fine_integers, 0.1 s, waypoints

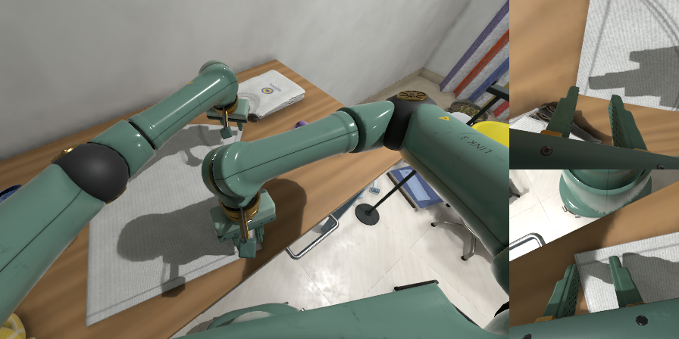R 303 -23 828, -22 -5 -97, -23 97 0, 35. L 661 -31 829, 35 -12 -93, 33 94 0, 36. Base. Head -10 55. Camera 172 -13 1279, 57 -10 -82, -17 -98 0
30288,-2320,82764,3311,-28993,383,3537,66142,-3102,82883,4618,27298,-883,3592,0,0,0,-1742,9586

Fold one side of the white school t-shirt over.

30269,-2349,82780,3306,-29001,363,3537,66134,-3080,82875,4610,27273,-896,3592,1,3,-4,-1747,9587
